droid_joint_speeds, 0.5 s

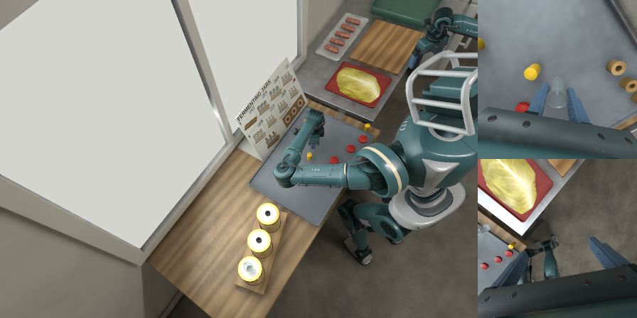R joints 100 73 -81 115 -79 105 -127, 379 -335 286, 0 0 -100, -17 -99 0, 110. L joints 65 49 -81 110 -109 86 116, 414 201 64, 0 0 -100, 82 -57 0, 33. Torso joints 394. Base. Camera -214 710 1400, 49 -11 -87, -49 -86 -16

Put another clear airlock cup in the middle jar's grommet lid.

[0.00, 0.00, 0.00, 0.00, 0.00, 0.00, 0.00, 0.00, 0.10, 0.13, 0.09, 0.15, 0.14, 0.13, 0.00, 0.79, 0.000, 0.000, 0.000, 0.000]
